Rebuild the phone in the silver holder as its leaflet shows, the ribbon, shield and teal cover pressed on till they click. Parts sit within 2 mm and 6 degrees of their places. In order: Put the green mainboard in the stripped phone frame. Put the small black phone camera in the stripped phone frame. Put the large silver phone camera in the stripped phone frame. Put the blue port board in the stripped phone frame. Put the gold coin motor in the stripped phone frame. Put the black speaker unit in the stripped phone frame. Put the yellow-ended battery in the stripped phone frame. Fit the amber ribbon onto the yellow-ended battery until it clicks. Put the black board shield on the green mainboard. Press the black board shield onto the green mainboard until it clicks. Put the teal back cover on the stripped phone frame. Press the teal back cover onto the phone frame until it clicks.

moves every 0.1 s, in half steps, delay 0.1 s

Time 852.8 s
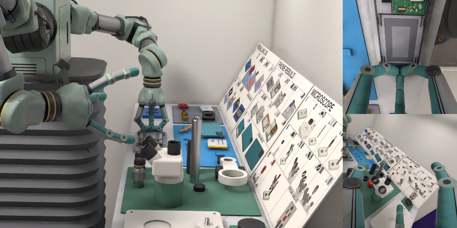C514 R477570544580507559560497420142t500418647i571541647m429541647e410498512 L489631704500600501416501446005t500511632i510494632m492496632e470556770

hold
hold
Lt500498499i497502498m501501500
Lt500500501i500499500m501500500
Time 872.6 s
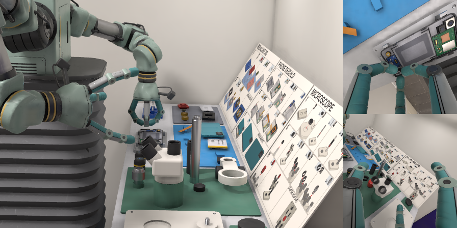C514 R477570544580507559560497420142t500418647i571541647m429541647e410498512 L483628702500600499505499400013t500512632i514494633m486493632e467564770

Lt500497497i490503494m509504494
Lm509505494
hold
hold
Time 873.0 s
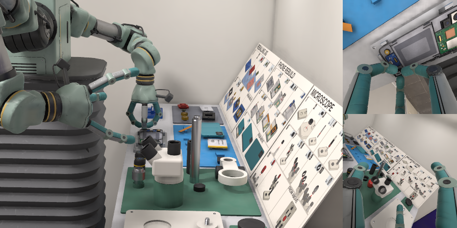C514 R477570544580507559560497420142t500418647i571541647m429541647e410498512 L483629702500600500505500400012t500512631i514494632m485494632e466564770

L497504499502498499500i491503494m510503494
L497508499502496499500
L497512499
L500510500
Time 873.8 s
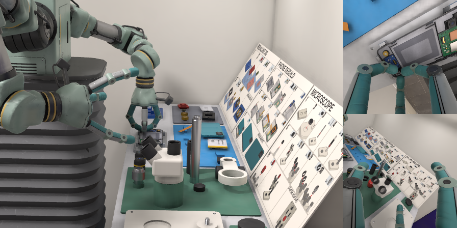C514 R477570544580507559560497420142t500418647i571541647m429541647e410498512 L483631701500600500507500400012t500512631i514495632m486493633e466566769

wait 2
Lt500499499i495502497m506501497
Lt500500499i499500500m501500500
Lt500502500i501499500m499499500
Lt500503500i503498500m497498500
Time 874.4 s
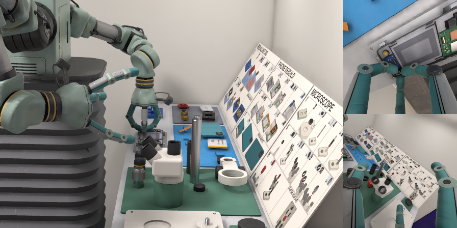C514 R477570544580507559560497420142t500418647i571541647m429541647e410498512 L483631701500600500507500400013t500512630i514495632m486493633e466566769

Lt500505501i504498500m496498500
Lt500503500
Li504498501
hold
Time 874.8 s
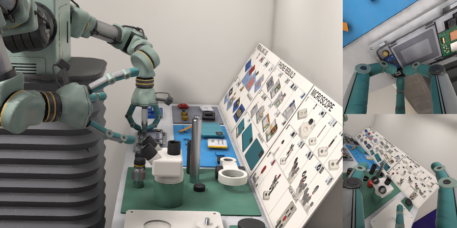C514 R477570544580507559560497420142t500418647i571541647m429541647e410498512 L483631701500600500507500400020t500516631i517493632m482491633e467566769

L498496501
L499492503i503499501
L499484503i503499501
L499474503e499498503
L498466501i502499501e504490503
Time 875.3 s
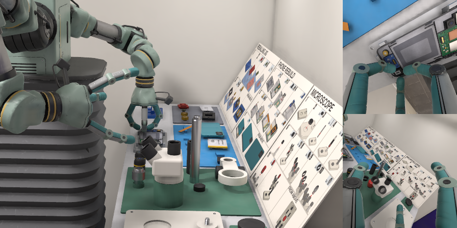C514 R477570544580507559560497420142t500418647i571541647m429541647e410498512 L483630701500600500507500400022t500517631i518492632m482491633e467565769

L496462502t500501501i500499501m501500500
L498460501t500502501i498499500
L498464501t500502501m501499500
L498472501t500502501i498499500
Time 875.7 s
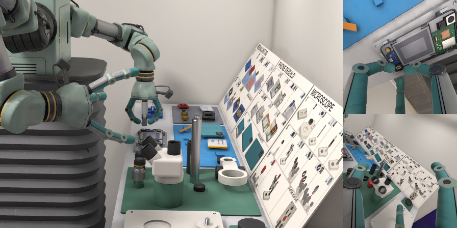C514 R477570544580507559560497420142t500418647i571541647m429541647e410498512 L483624701500600500507500400023t500518631i519491633m482491633e468563770

hold
Li499500500
hold
hold
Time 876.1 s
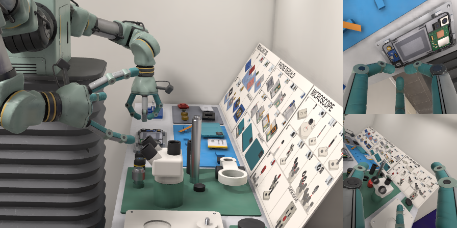C514 R477570544580507559560497420142t500418647i571541647m429541647e410498512 L483622701500600500507500400023t500519632i517490633m483490633e468562770

Lt500501501
Lt500508506i506496506m494496506
Lt500522513i523487515m477487515
Lt500547515i539478515m461478515
Lt500548509i545474507m455474507
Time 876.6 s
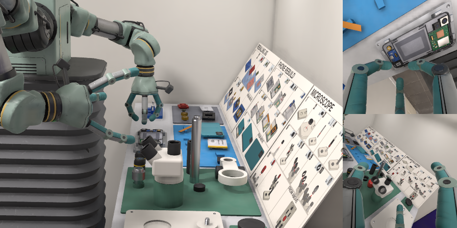C514 R477570544580507559560497420142t500418647i571541647m429541647e410498512 L483622701500600500507500400090t500554649i546474649m454474649e468562770

Lt500537501i530482500m470482500
Lt500519497i518489497m482489497
hold
hold
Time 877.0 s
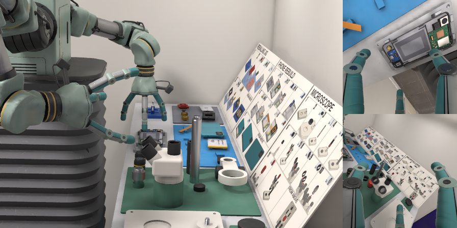C514 R477570544580507559560497420142t500418647i571541647m429541647e410498512 L483622701500600500507500400142t500581647i570459647m430459647e468562770

hold
L515498494t500495500i496502500m504502500
L534498488t500487500i489506500m510506500
L559496479499502498500m510506500
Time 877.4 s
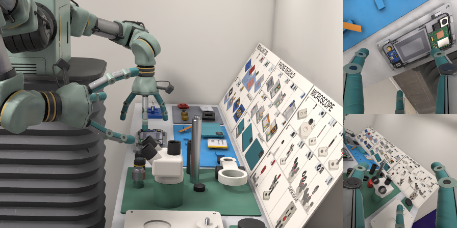C514 R477570544580507559560497420142t500418647i571541647m429541647e410498512 L486622700500600500507500400131t500572647i564463647m436463647e469562769

L578498471499504498500t500491499i491505499m509505499
L598498462t500494500i491505500m509505500
L616498457500506500500t500495500i491506500m510506500
L627496453500506500500t500495500i490506500m510506500
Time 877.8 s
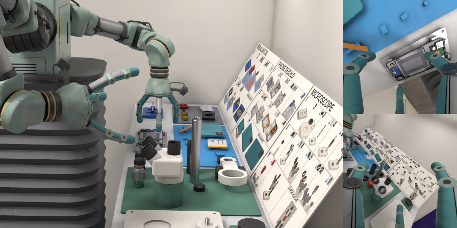C514 R477570544580507559560497420142t500418647i571541647m429541647e410498512 L499622695500600500505500400111t500565647i554468647m446469647e477561762

L631496451499508498500t500494500i491506500m510506500
L632496450499506498500t500493500i490506500m509505500
L629498452499506498500t500492500i496502500m504503500
L621498454499506498500t500492500i496502500m504502500
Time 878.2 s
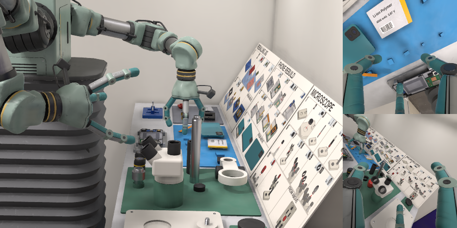C514 R477570544580507559560497420142t500418647i571541647m429541647e410498512 L521622687500600500501500400089t500557647i544475647m456475647e487559749

L609500458499506498500t500492500m502501500e544498414
L593506465499506498500t500498500i491505499m509505499
L574514473i499501500m501501500
L551522481t500495499i494503499m505503499
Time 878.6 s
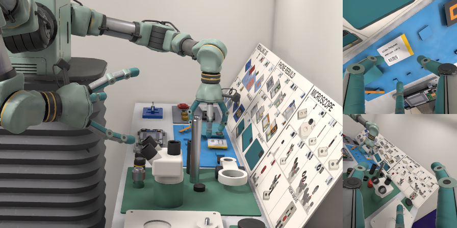C514 R477570544580507559560497420142t500418647i571541647m429541647e410498512 L537623681499600500498500400077t500551647i539478646m462478646e493558737

L533526489t500497500i503498500m497498500
L516520496
hold
hold
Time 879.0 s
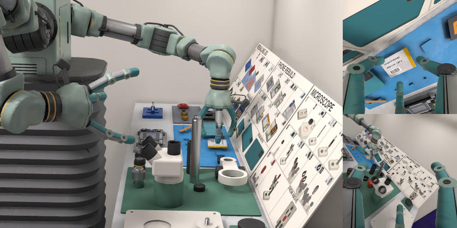C514 R477570544580507559560497420142t500418647i571541647m429541647e410498512 L541626680500600500498500400079t500548647i541476646m459476646e494560732

hold
hold
L497504499500502500500
L497508499500504500500
L497514499
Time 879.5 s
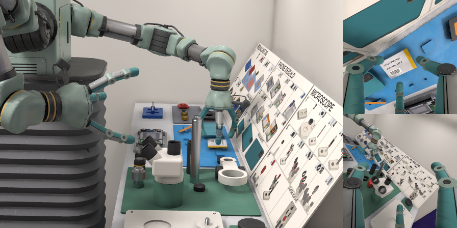C514 R477570544580507559560497420142t500418647i571541647m429541647e409498512 L541627680500600500497500400080t500548647i541476646m459476646e494560732

L497516499
L498516501
L498512501
hold
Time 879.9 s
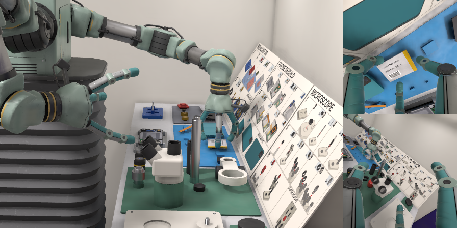C514 R477570544580507559560497420142t500418647i571541647m429541647e410498512 L541630679500600500496500400080t500548647i541476646m459476646e494562731

hold
hold
Lt500496500i496502500m503502500
Lt500495500i496503500m504503500
Lt500495500i496503500
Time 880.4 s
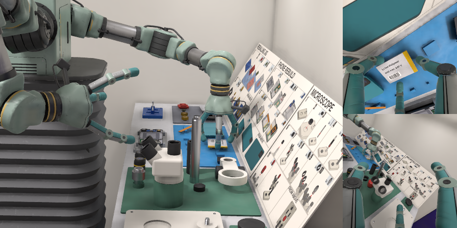C514 R477570544580507559560497420142t500418647i571541647m429541647e410498512 L541630679500600500496500400074t500545647i539477646m461477646e494562731

Lt500495500i496503500m504502500
Lt500495500i496502500m504502500
Lt500495500i496502500m504502500
Lt500495500i496502500m504502500
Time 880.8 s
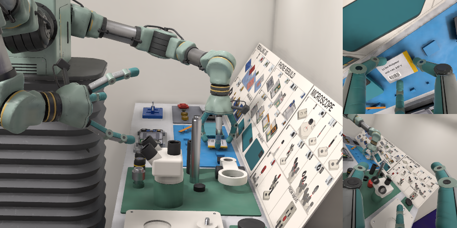C514 R477570544580507559560497420142t500418647i571541647m429541647e410498512 L541630679500600500496500400064t500539647i535480647m465480646e494562731

Lt500499500i500499500m504502500
Lt500498500i497501500m502501500
Lt500495499i493504499m506503499
Lt500494498i492505498
Lt500493498i492504498m507504498
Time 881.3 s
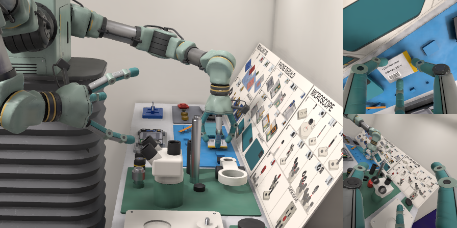C514 R477570544580507559560497420142t500418647i571541647m429541647e410498512 L541630679500600500496500400057t500535646i533482646m467482646e494562731

Lt500495499i491504498m509504498
Lt500496500i490504498m510504498
Lt500495499i489505497m511505497
Lt500494498i488505497m512506497
hold
L498496501
L498492501
L498486501
L496480502
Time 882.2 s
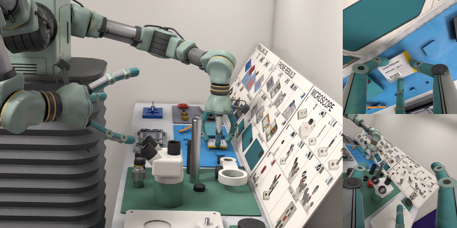C514 R477570544580507559560497420142t500418647i571541647m429541647e410498512 L542629679500600500496500400054t500532645i533483646m467484646e494562731

L496474502t500495499i488505497
L496472502
L498476501
hold
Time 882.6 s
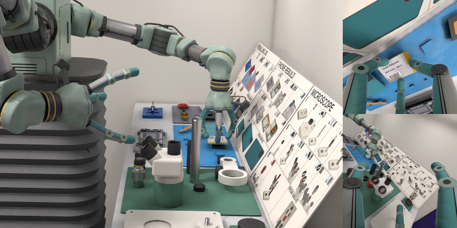C514 R477570544580507559560497420142t500418647i571541647m429541647e410498512 L541626679500600500496500400054t500531645i533483646m468484646e495559732

hold
hold
hold
L489484504
L476474506
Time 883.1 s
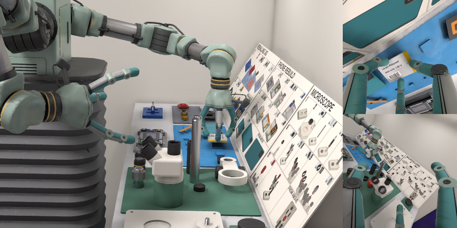C514 R477570544580507559560497420142t500418647i571541647m429541647e410498512 L541625679500600500496500400054t500531645i533483646m468484646e495559732

L453470510502498499500
L430474514
L407482517503496501500
L390490520e472512557
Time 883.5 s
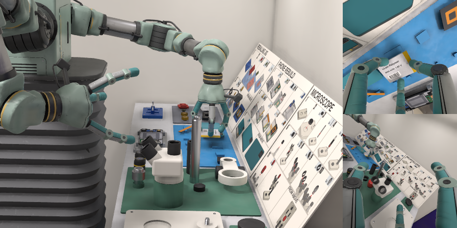C514 R477570544580507559560497420142t500418647i571541647m429541647e409498512 L530621681501600501497501400054t500531645i533483646m468484646e492557739

L379496521503496501500
L375498521
L376498523503496501500
L377498522
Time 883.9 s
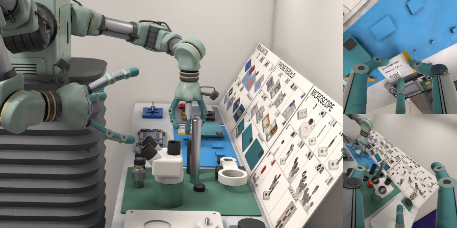C514 R477570544580507559560497420142t500418647i571541647m429541647e409498512 L513621684501600502499502400054t500531645i533483646m468484646e487559748

L385498520501496502500
L396500518
L411504517502498504500
L427510513501498502500
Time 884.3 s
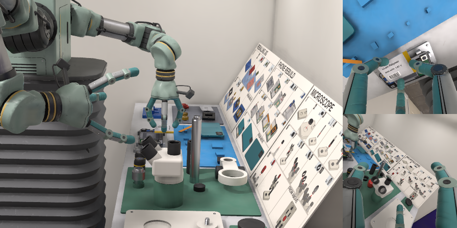C514 R477570544580507559560497420142t500418647i571541647m429541647e410498512 L496621686500600503501503400053t500531645i533483646m468484646e483561754

L448516510
L467520507501498502500
L484514504
L492508502
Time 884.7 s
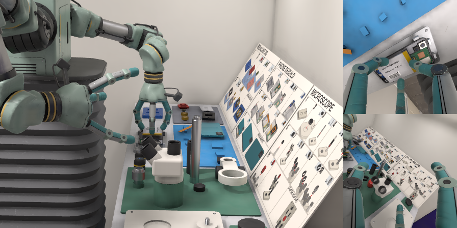C514 R477570544580507559560497420142t500418647i571541647m429541647e410498512 L489624687500600503502503400053t500531645i533483646m468484646e481563755

hold
hold
hold
L498504501497500499500
L498508501496502500500
